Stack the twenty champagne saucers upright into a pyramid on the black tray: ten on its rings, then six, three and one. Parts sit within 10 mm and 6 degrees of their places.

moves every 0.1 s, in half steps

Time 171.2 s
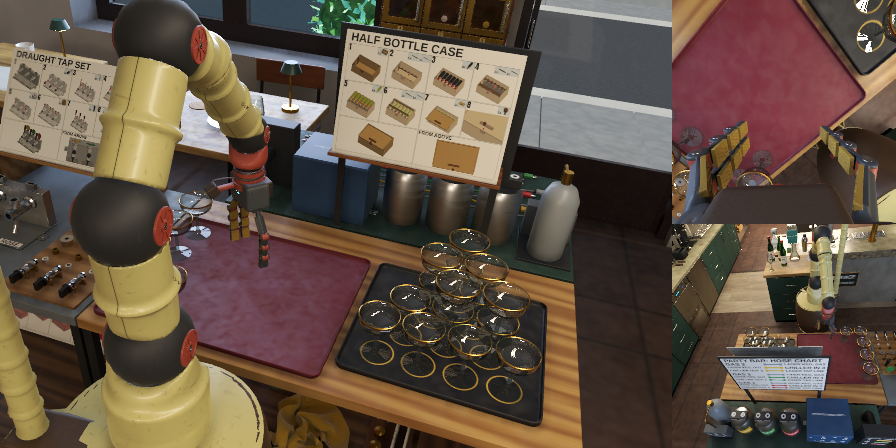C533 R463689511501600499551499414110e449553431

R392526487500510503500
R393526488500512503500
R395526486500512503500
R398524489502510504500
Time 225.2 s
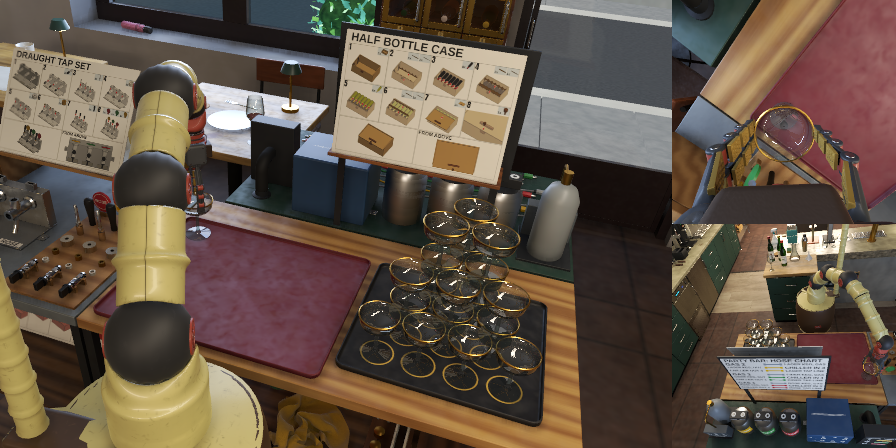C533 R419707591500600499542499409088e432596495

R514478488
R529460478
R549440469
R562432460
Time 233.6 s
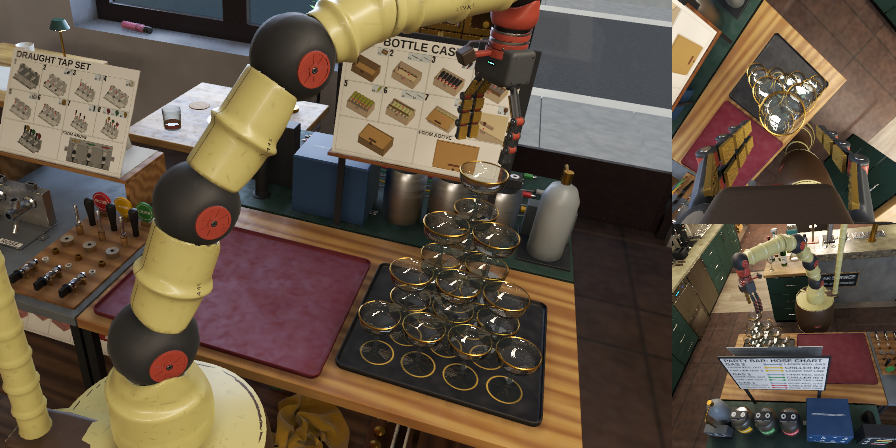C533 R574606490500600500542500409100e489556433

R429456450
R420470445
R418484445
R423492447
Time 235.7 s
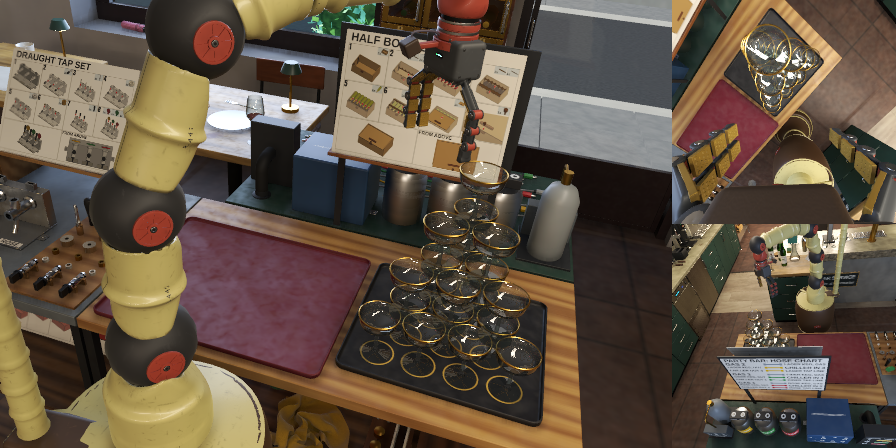C533 R550601473499600499542500409132e463545416

done
